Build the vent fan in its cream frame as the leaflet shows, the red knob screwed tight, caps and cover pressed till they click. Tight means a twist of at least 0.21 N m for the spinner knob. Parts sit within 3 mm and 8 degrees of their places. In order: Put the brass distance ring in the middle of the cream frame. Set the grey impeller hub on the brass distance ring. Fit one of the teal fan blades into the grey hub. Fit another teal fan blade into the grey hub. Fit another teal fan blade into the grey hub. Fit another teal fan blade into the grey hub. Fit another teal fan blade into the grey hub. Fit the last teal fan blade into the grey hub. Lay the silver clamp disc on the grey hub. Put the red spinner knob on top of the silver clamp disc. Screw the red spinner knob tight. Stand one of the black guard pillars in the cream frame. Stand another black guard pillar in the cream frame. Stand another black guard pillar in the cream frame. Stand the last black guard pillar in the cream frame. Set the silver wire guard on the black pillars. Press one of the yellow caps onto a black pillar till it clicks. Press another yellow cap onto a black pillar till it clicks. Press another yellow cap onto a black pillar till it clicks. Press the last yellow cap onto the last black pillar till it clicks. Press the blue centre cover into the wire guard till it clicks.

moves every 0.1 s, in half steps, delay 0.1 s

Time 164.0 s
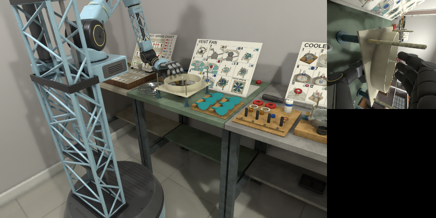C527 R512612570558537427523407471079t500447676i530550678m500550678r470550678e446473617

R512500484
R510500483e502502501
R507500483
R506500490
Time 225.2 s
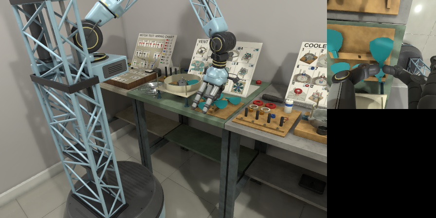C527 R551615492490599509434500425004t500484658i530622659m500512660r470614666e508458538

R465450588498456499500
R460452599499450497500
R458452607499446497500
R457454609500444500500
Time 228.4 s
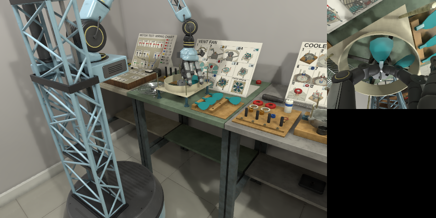C527 R527607552490599491530495405004t500484658i530622659m500512660r470614666e473441569

hold
Rt500502499i500501499m500497499r500501499
Rt500500501i500501500m500499500r500501500
Rt500499500i500499500m500501500
Ri500499501r500499501
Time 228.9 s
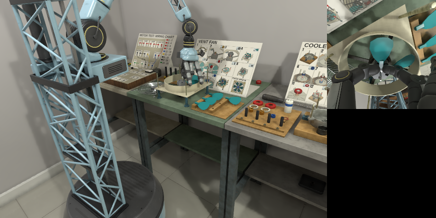C527 R527607552490599491530495405004t500484658i530623659m500512661r470614666e473441569

Rt500498500m500502500
Rt500496500i500502499m500505500r500504496
Rt500496500i500502498m500506500r500506495
hold
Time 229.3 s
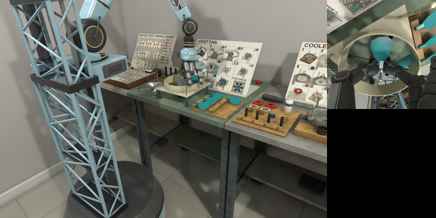C527 R527607552490599491530495405008t500482658i530623659m500514661r470614666e473441569

Ri500501499r500505496
Ri500503497r500505496
R500492500i500503497r500505496
R501474498i500505496r500505496
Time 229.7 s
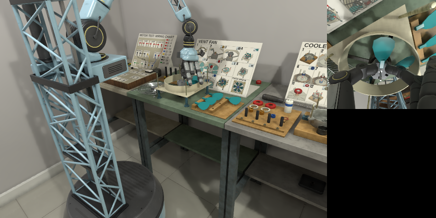C527 R527607552490599491530495405015t500480658i530621661m500519661r470616665e473441569

R505464487500506500500i500505496r500505496
R515466469500514500500r500505495
R526478446502526501500r500504496
R539488419502540501500r500505496
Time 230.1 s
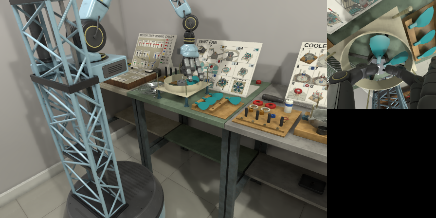C527 R528601549490599492526495404016t500479658i530624658m500519661r470621660e471438567

R537500397503554502500
R531508387503566502500r500504496
R521518393503572502500r500501499
R511530403504570500500
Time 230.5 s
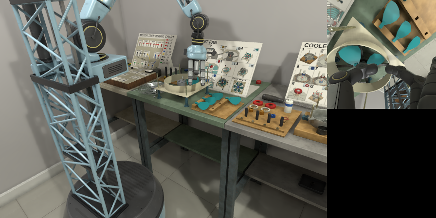C527 R535601530487599498490497401016t500479658i530625657m500519661r470625657e480439558

R499548419503564499500
R488568436503558499500
R482572454501548498500
R484560468501538498500
